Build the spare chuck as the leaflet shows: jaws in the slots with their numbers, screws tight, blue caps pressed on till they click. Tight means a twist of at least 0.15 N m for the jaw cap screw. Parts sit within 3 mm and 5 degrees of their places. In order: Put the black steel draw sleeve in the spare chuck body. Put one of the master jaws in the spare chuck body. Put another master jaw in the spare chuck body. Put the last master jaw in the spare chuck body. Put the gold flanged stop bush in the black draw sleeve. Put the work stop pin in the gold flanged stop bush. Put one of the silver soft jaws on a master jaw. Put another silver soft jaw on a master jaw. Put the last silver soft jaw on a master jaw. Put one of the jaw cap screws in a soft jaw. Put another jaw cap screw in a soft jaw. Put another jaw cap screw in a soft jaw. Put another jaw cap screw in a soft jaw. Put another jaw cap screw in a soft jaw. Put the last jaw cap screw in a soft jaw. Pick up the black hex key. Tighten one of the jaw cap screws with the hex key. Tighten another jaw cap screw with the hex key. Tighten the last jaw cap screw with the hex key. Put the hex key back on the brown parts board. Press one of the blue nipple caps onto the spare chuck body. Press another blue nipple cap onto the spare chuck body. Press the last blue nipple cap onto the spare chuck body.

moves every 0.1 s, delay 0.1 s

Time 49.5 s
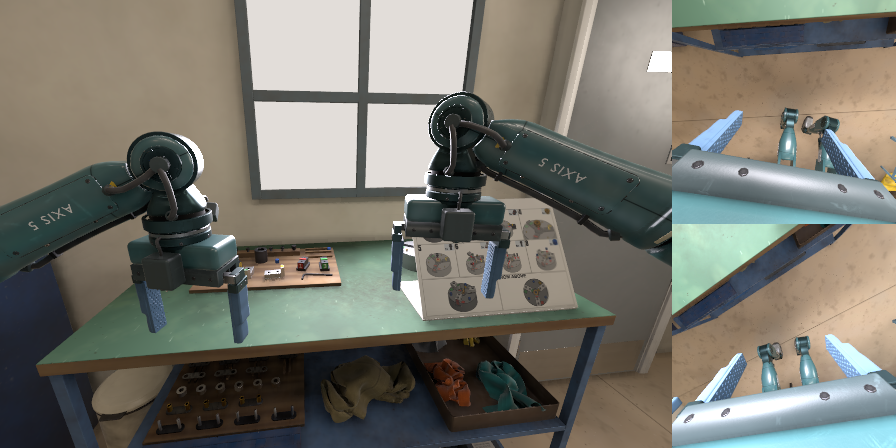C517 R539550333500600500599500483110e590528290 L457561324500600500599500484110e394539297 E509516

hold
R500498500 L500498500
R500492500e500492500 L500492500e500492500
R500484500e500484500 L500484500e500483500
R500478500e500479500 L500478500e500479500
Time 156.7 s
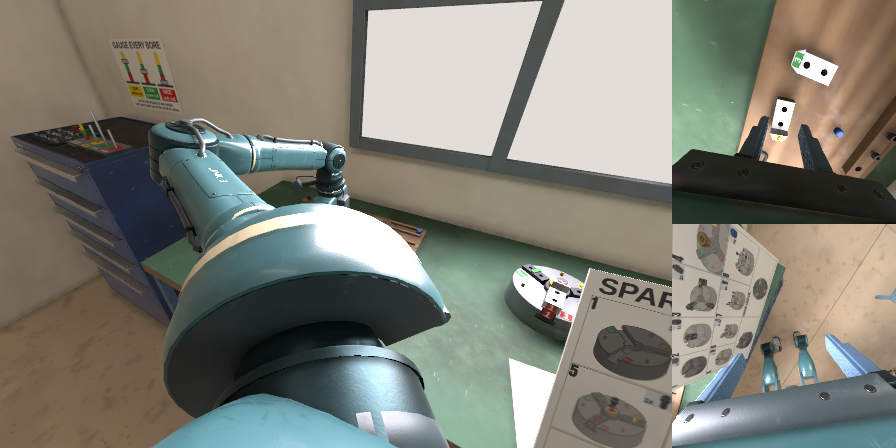C534 R615543228500600500517500401110e591521165 L500609396500600500541500591042e448535344 E580534

hold
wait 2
L499504499e498505499
L498509498500499500500
L498514498
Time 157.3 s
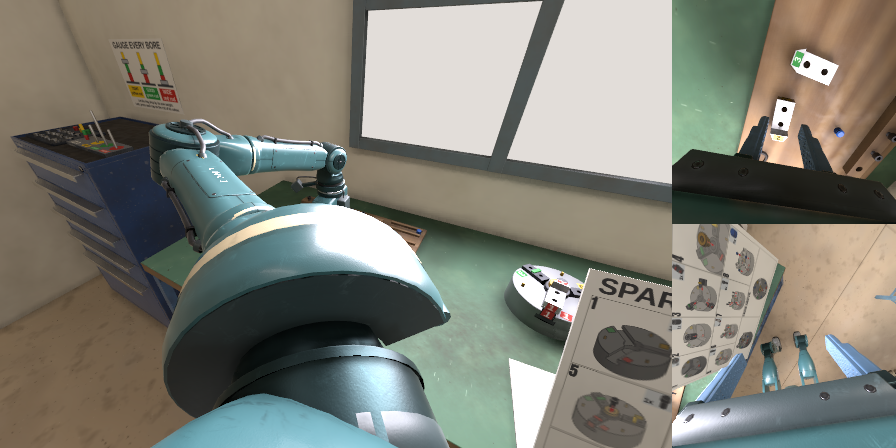C534 R615543228500600500517500401110e591521165 L499610396500600500541500591042e447536344 E580534

L499517499
L500516500
L500512501
L500507500
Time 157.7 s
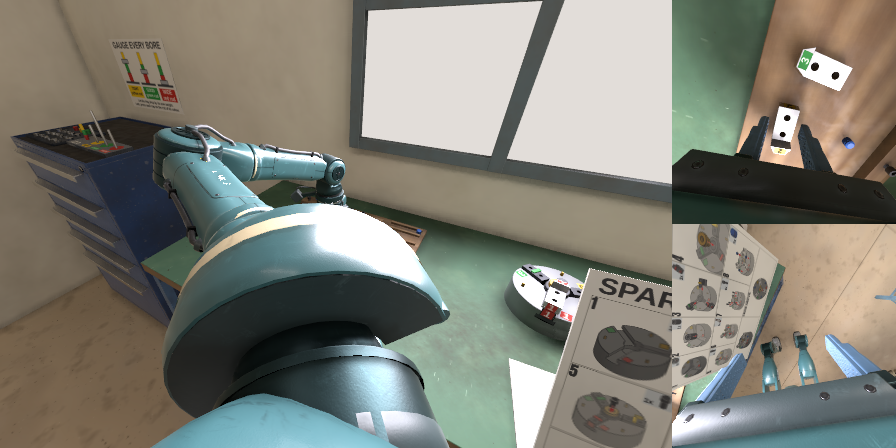C534 R615543228500600500517500401110e591521165 L499617395500600500540500592042e448537345 E580534

hold
hold
hold
L500500500500500500477
hold
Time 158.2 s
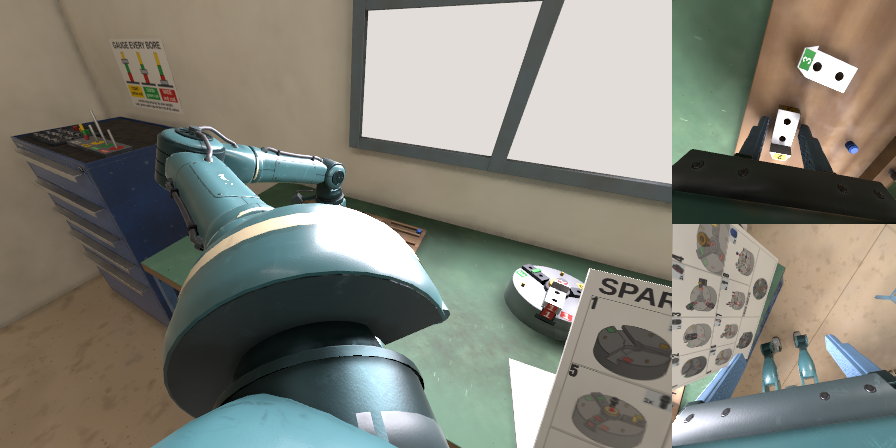C534 R615543228500600500517500401110e591521165 L499618395500600500540500592042e448537345 E580534

hold
hold
hold
hold
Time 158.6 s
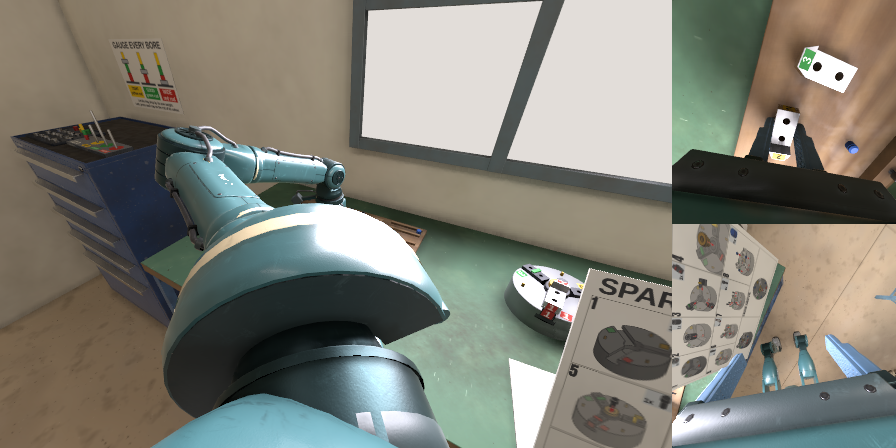C534 R615543228500600500517500401110e591521165 L499618395500600500540500592028e448537345 E580534

L500495500
L500487500
L506476498500504500500
L518465493500511500500
L533467487500521500500
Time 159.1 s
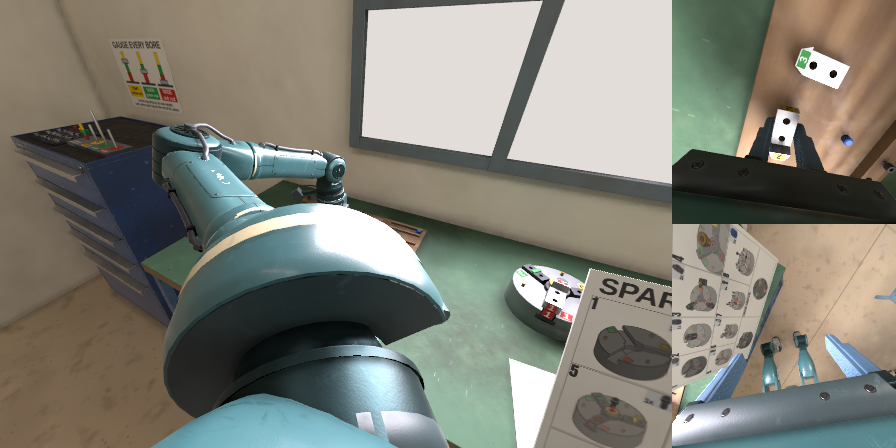C534 R615543228500600500517500401110e591521165 L501611394500600500544500590028e448535344 E580534

L547480482500530500500e518504514
L555489479500536501500e525509519
L558491478500537500500
L558491478500537499500
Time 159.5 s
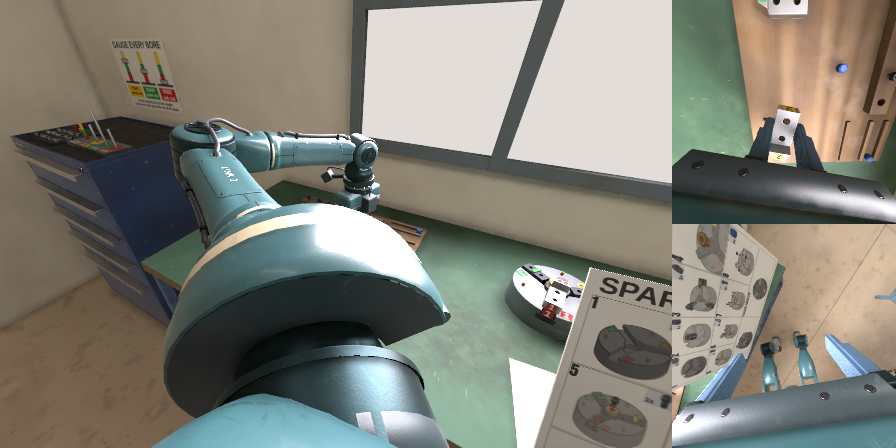C534 R615543228500600500517500401110e591521165 L522602386499600500580501560028e458537351 E580534

L558492478500537500500
L558491478500537500500
L558491478500536499500
L557491478500536499500
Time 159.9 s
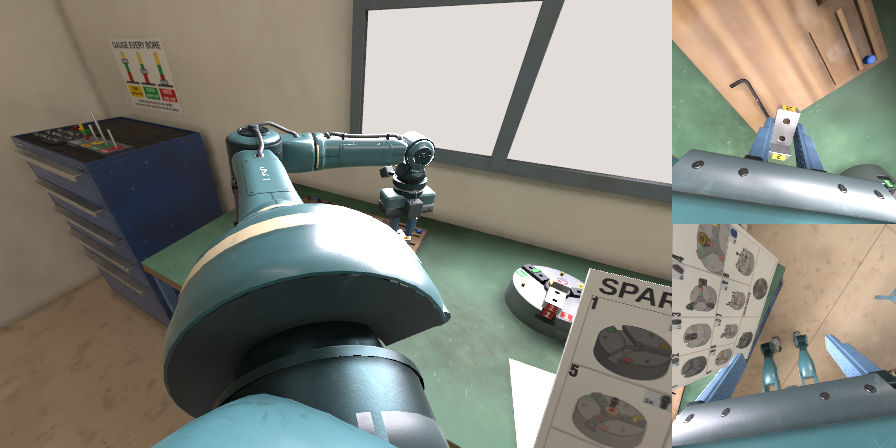C534 R615543228500600500517500401110e591521165 L547599376500600499600501507028e477541359 E580534

L557491478500537500500
L558491478501537500500
L558491478501537499500
L557491478500537499500e557505497
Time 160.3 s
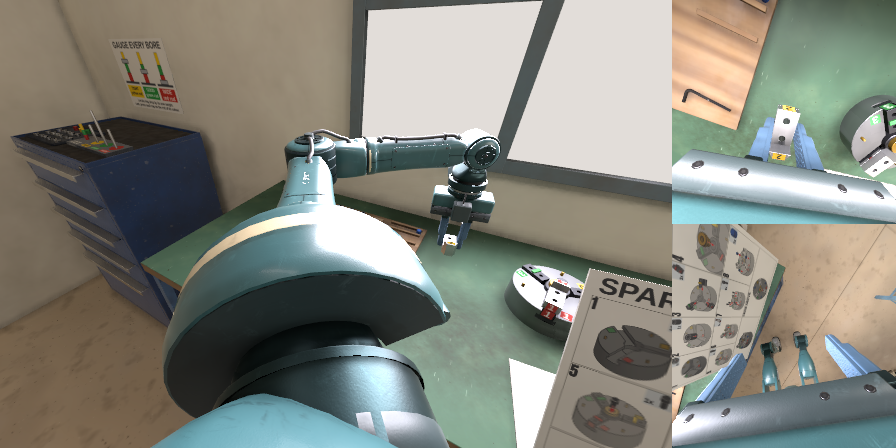C534 R615543228500600500517500401110e591521165 L573595366499600500588500452028e501546362 E580534

L557491478500537500500e557501492
L558491478501537500500
L558491478501537499500
L558491478500537499500
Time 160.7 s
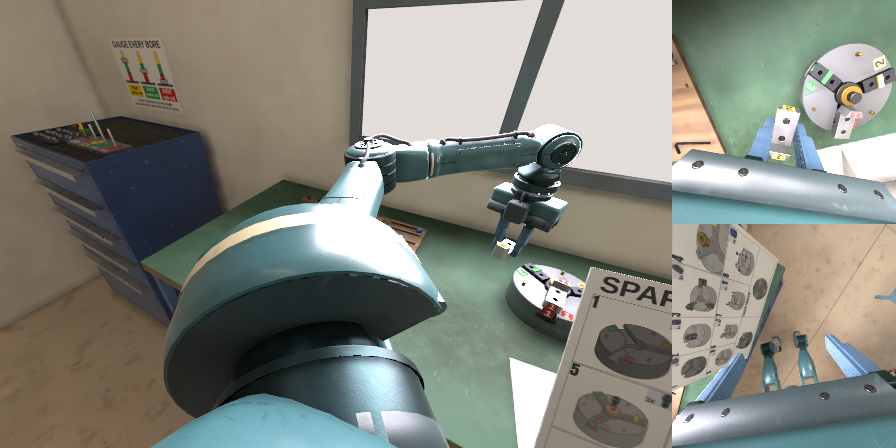C534 R615542228500600500517500401110e591520166 L598591356499600500548500412028e527546356 E580534

L557491478500537500500
L556497479501536500500
L554506481501534499500
L540517486500525499500
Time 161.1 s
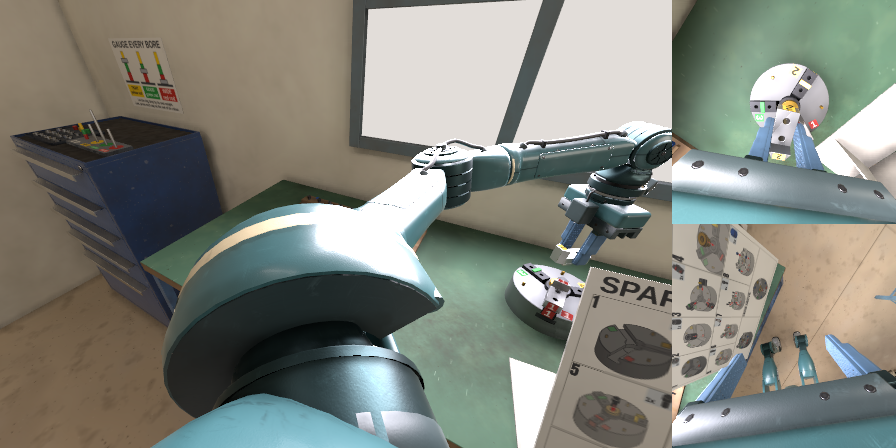C534 R615542228500600500517500401110e591520166 L623589346498600499495499400028e552544339 E580534

L519529493501513499500
L505530500
L500520502
L500509501
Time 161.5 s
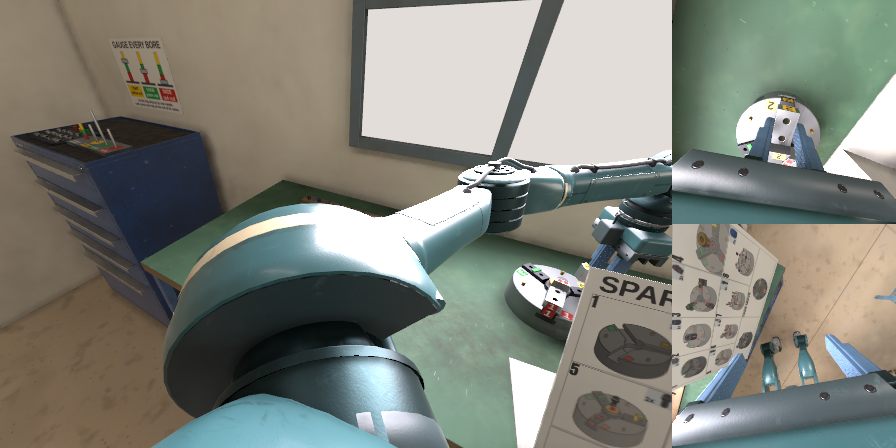C534 R615542228500600500517500401110e591520165 L631600343499600500477500403028e557548334 E580534

hold
hold
hold
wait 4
L499500499
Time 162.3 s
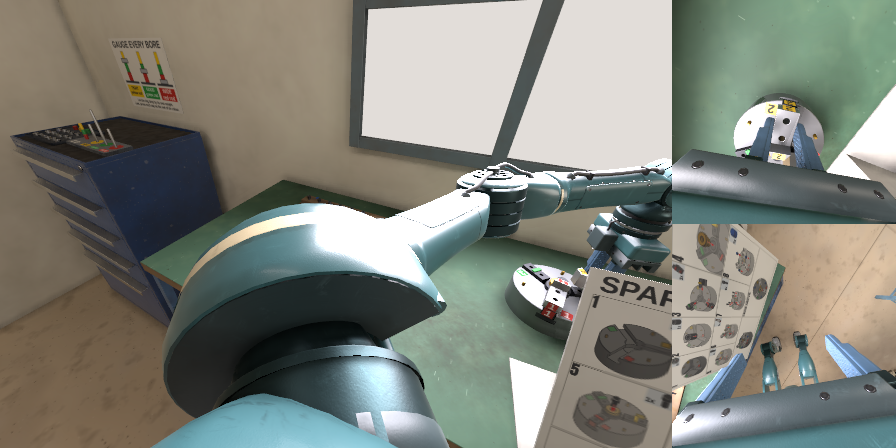C534 R615542228500600500517500401110e591520166 L631602344499600500477500403028e557549334 E580534

L499501498499500501500
L500501498
L500502499
L500504499
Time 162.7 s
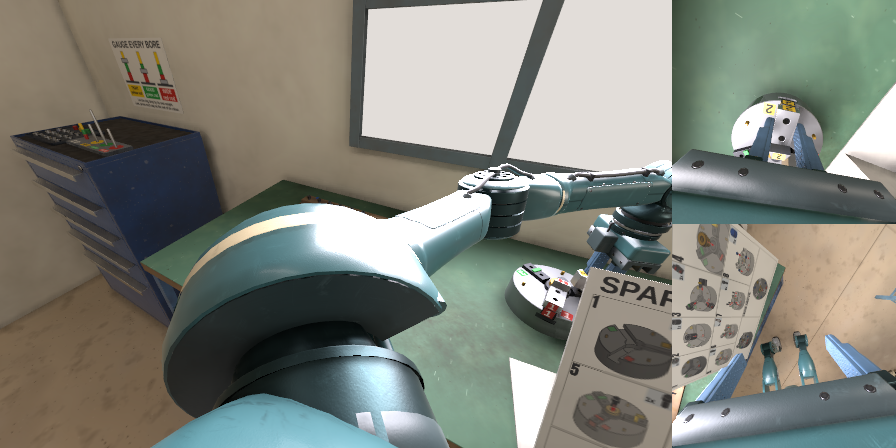C534 R615542228500600500517500401110e591520166 L631603343498600499477499403028e557549333 E580534

L500505500
L500505500
L500505500
L500503500
